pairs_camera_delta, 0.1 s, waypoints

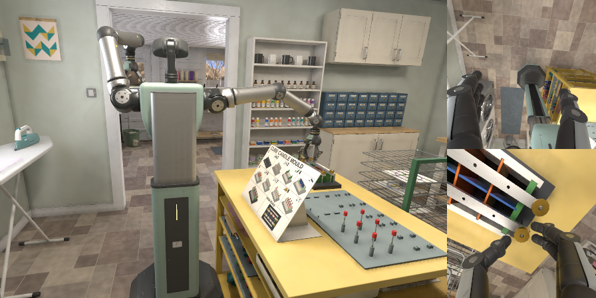R 562 51 1697, -3 97 25, -75 -19 63, 34, tips 0 -27 145, 23 25 147, 0 25 146, -23 100 131. L -592 -414 1723, -3 96 26, 97 -3 24, 126, tips 0 76 145, 23 -74 147, 0 -74 147, -23 -74 147. Base. Camera 1432, 3 -96 -26

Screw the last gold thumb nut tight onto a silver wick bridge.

R: position x=-7 y=-1 z=+1 rotation rx=+2.5 ry=-50.4 rz=-13.1 grip=+1 thumb thumb_x=+0 thumb_y=+0 thumb_z=+0 index index_x=+0 index_y=-1 index_z=+0 middle middle_x=+0 middle_y=+1 middle_z=+0 ring ring_x=+0 ring_y=+2 ring_z=-2 | L: position x=-1 y=+0 z=+0 rotation rx=+0.1 ry=+0.0 rz=-0.1 | base forward=+0 left=+0 turn_left=+0.0
